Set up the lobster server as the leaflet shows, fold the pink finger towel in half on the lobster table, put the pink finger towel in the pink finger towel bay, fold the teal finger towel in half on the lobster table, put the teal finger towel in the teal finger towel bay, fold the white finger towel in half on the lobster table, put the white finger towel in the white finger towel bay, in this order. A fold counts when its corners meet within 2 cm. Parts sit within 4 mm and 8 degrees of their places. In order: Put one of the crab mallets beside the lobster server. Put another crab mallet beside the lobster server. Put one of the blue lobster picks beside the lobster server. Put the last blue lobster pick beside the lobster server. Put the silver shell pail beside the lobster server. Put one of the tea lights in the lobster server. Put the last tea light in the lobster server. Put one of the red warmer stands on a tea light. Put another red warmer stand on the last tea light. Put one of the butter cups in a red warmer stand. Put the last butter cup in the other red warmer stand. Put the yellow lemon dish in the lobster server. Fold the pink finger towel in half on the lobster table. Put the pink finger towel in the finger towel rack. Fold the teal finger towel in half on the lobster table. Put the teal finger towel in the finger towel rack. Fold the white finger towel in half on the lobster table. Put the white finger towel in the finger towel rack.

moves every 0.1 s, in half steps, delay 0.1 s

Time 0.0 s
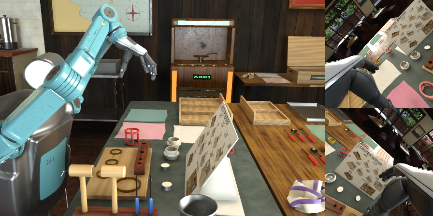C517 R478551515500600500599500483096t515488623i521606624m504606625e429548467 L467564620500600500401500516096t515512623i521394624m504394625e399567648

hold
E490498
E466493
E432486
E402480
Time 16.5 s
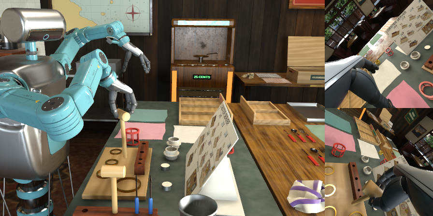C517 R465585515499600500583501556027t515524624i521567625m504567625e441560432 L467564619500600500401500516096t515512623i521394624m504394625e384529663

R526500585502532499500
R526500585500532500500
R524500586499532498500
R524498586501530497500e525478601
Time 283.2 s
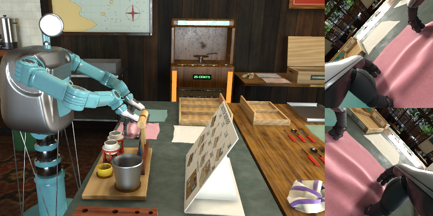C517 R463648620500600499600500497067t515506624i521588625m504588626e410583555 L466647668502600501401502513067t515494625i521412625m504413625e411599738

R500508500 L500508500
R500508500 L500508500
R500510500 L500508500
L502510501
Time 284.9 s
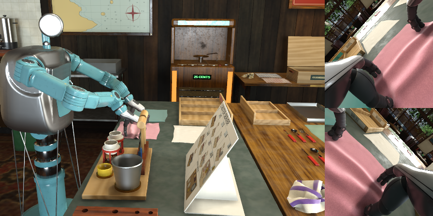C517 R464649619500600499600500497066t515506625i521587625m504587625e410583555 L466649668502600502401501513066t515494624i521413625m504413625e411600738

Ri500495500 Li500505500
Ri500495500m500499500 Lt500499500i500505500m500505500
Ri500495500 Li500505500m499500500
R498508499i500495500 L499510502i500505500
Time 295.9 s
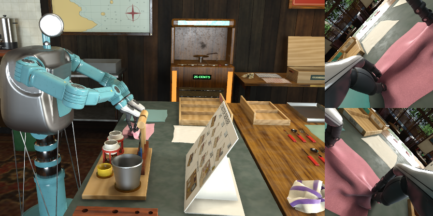C517 R463641619500600499600500497000t512537624i521547625m504552625e410581554 L466648667501600502401500513004t515460625i521437625m504447627e411601737

Lt500495498i500502499m500504498
Lt501491496i499505498m500506497
Lt501487495i499508498m500508497
Lt501486495
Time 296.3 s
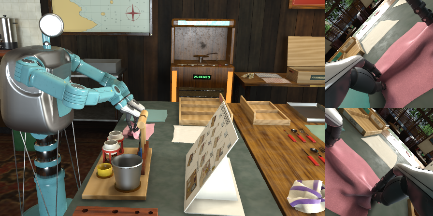C517 R463641619500600499600500497000t512537624i521547625m504552625e410581554 L466648667501600502401500513000t516457624i521440624m504447626e411601737

hold
hold
Lm501507497
hold
L499500502
L499498502
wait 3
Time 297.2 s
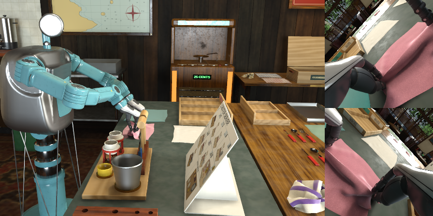C517 R463641620500600499600500497000t512537624i521547625m504552625e410581554 L466648667500600502401500513000t516457624i521441624m503447626e411601737

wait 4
L500496500
L501494498
L502490499
L500488500
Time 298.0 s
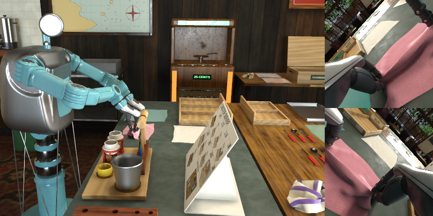C517 R463641620500600499600500497000t512537624i521547625m504552625e410581554 L466647667500600502401500513000t516457624i521441624m503447626e411600737

L500488500
L499488502
L500486500
L500486500
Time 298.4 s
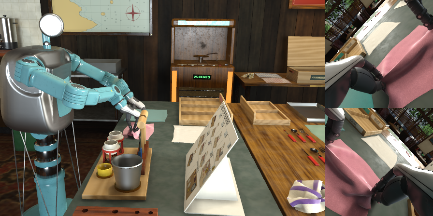C517 R463641620500600499600500497000t512537624i521547625m504552625e410581554 L466644667501600502401500513000t516457624i521441624m503447626e412599737

L500488500
L500488500
hold
hold
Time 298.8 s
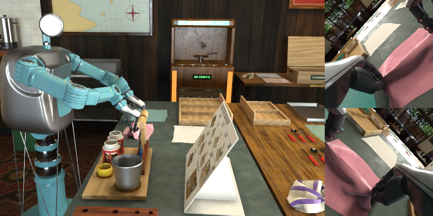C517 R463641620500600499600500497000t512537624i521547625m504552625e410581554 L466642667500600502401500513000t516457624i521441624m503447626e412598737

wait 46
R500496500 L500494500
R500490500 L500488500
R500482500 L500482500i500505498
R498476499 L500478500
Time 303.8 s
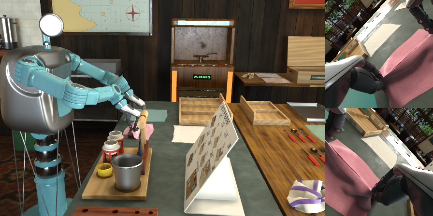C517 R463640620500600499600500497000t512537624i521547625m504552625e410580554 L466640667501600502401500513000t516457624i521441624m503447626e413598737

R498470499 L500472500
R500466500 L500466500
R502464499e505476497 L502464501
R504466499e504476499 L504464499
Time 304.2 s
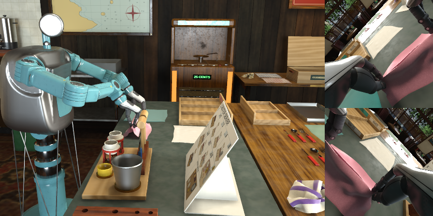C517 R463633619500600499600500497000t512537624i521547625m504552625e411576553 L467634667501600502401500513000t517457624i521441624m503448626e414595737

R508466500e504478499 L506466500
R508466500 L508464500
R511466499 L511466499
R515468498 L515466500
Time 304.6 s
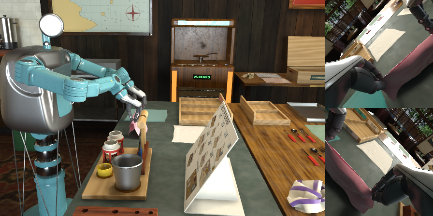C517 R465626619500600499600500497000t512537624i521547625m504552625e411572553 L468626667501600502401500513000t517457624i521441624m503448626e416592736

R520470498 L519470500
R524474497 L525474501e512476493
R530478499 L529478501
R532482497 L532482499
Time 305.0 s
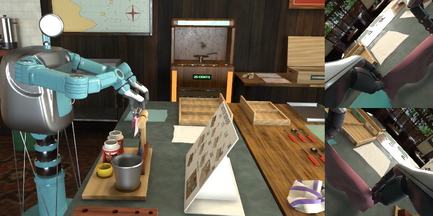C517 R469620619499600499600501497000t512537624i521548625m504552625e412569554 L473620667500600502401500513000t517457624i521441624m503448626e419587735

R534488498 L532488497
R534492498 L534492498
R532494497 L532494499
R528494498 L527494500
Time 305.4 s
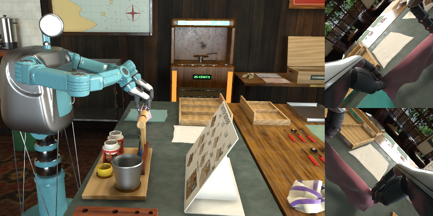C517 R477618618499600499600501497000t512537624i521548625m504552625e414568557 L479618666500600502401500513000t517457624i521441624m503448626e421585732

R521496498 L523496501
R517496499 L519498500
R515498500 L515498498
R511498499 L511498499
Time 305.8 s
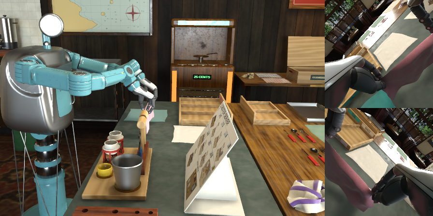C517 R481617618499600499600501497000t512537624i521548625m504552625e415568559 L484617666500600502401500513000t517457624i521441624m503448626e422584730

hold
R502500499
hold
L500500500
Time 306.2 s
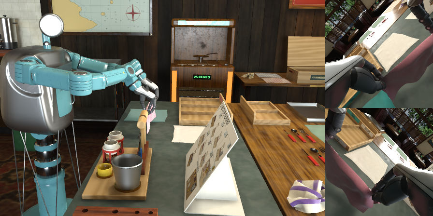C517 R482617618499600499600500497000t512537624i521548625m504552625e415568559 L485617666500600502401500513000t517457624i521441624m504448626e422584729

hold
hold
hold
hold
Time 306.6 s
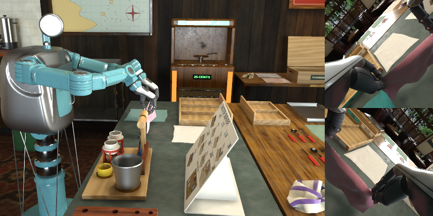C517 R482617618500600499600500497000t512537624i521548625m504552625e415568559 L485617666501600502401500513000t517457624i521441624m503448626e422584729

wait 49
R496500501 L496500501
R491502501 L492502500
R485502500 L487502500
R481502500e497494491 L483502501
R477502501 L479504502
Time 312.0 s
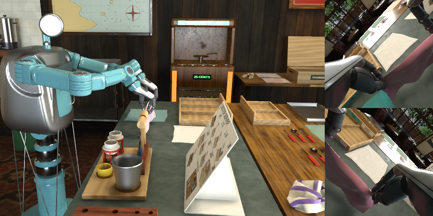C517 R480617618500600499600500497000t512537624i521548625m504552625e414568558 L483617666501600502401500513000t517457624i521441624m503448626e421585731

R472502502 L474504502
R470504501 L472504502
R472506502 L472504502
R472504502 L474504502
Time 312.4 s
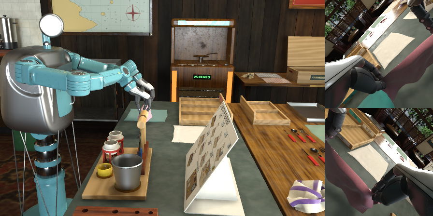C517 R474618619500600499600500497000t512537624i521548625m504552625e413568555 L478618667501600502401501513000t517457624i521441624m503448626e420587733

R472504502 L474506502
R470504501 L475510501
R472508502 L479514502
R483516501 L489518501
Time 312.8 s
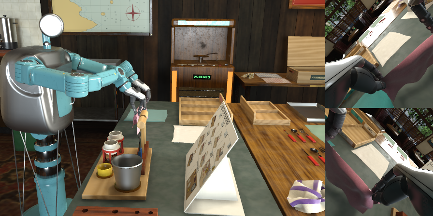C517 R468619619500600499600500497000t512537624i521548625m504552625e412569553 L472619667501600501401500513000t517457624i521441624m503448626e418589735

R494522500 L502524499501500502500e498502501
R504526499 L511526499
R511526499499500502500 L515524498
R517524499 L519522500499500502500
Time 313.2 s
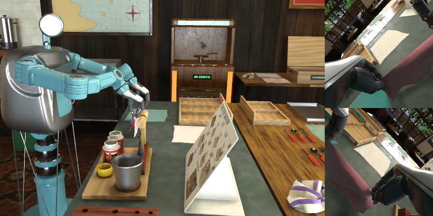C517 R467623619499600498600501497000t512537624i521548625m504552625e412572554 L473624667500600502401499513000t517457624i521441624m504448626e418590735

R521520498501500504500 L521518500501500504500
R523518499501500504500 L523516501501500504500
R523518499501500504500 L523516499501500504500
R523518499501500504500 L523516499501500504500
